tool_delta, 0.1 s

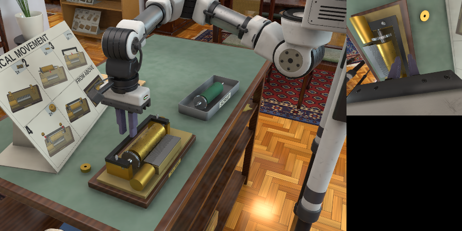R -112 454 669, 0 100 1, -90 0 43, 19. Base. Camera 1391, 0 52 85, 100 0 0

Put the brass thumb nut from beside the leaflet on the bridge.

R524524480500500502500
